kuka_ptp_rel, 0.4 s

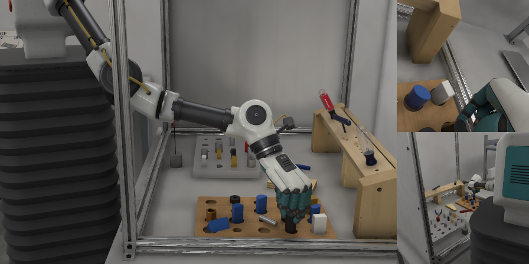R joints 20 36 50 2 -54 58, 435 -646 833, 0 0 -100, 39 -92 0, 7, tips 15 30 124, 16 60 125, 7 44 68, -9 40 60, -21 40 54. Torso joints 439. Base. Camera -21 -1417 1315, 29 90 -32, 95 -31 -1

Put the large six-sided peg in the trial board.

PTP_REL {A1 -2.53, A2 2.32, A3 7.62, A4 2.62, A5 -5.58, A6 0.26}
GRIP(0.0)
SET_thumb({thumb_x 1.0, thumb_y 0.3, thumb_z 0.2})
SET_middle({middle_x 0.1, middle_y 0.1, middle_z -2.6})
SET_ring({ring_x 0.0, ring_y 0.9, ring_z -1.9})
SET_little({little_x -0.2, little_y 1.2, little_z -1.8})
